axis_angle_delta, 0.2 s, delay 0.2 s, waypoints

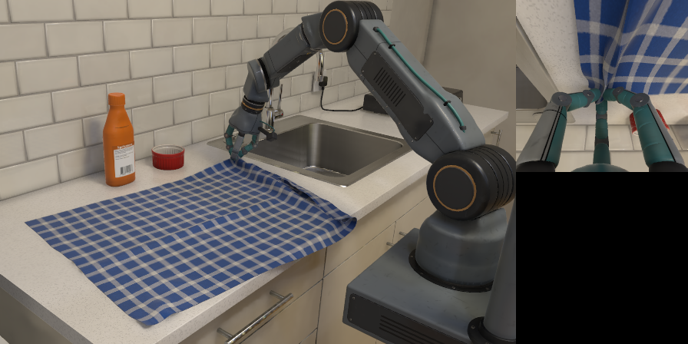R 725 -145 945, 33 1 -95, 46 87 17, 2, tips 0 -10 144, 8 5 144, -6 3 142. Camera -139 882 1412, 56 -74 -36, -78 -62 5

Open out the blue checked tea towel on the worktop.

position: 0.4 0.1 0.0; rotation: -0.39 -0.64 -0.66 0.9; gripper: 0.0; thumb: 0.0 0.7 -0.4; index: -1.0 -0.6 -0.7; middle: 0.7 -0.3 -0.5
